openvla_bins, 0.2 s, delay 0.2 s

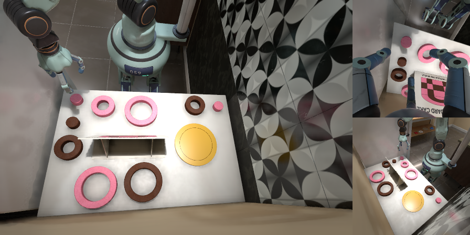R -398 -145 664, -16 39 91, 97 24 7, 91, tips 0 -56 147, 45 26 147, -45 26 147. Base. Camera 792, 17 -39 -91

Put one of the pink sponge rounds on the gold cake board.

117 136 147 127 132 135 140 128 133 128 128 128 128 129 128 128 128 128 128
